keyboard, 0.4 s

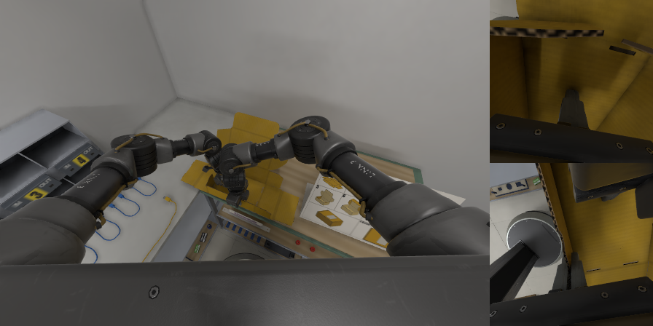R -23 693 282, 6 100 -3, 39 0 92, 3. L -69 729 385, 23 97 -10, 40 0 92, 0. Base. Head -1 54. Camera 756, 0 81 58, 100 0 0

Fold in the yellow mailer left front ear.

R> r1 s1 x3 L> a1 f6
